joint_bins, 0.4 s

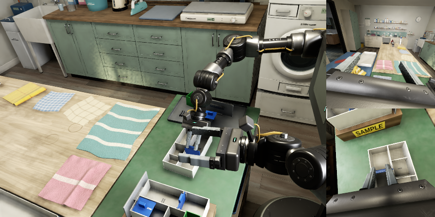R joints 87 5 -102 77 -43 3 -95, 587 101 953, 12 56 -82, 98 -21 0, 27. L joints 6 92 15 141 -35 -42 -72, 516 413 1300, 100 -6 -7, -7 -98 -18, 110. Torso joints 776. Base. Camera 407 858 1769, 28 -74 -61, -96 -27 -11

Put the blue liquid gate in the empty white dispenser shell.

122 127 125 123 132 127 123 0 128 128 128 128 128 128 128 255 128 128 128 128
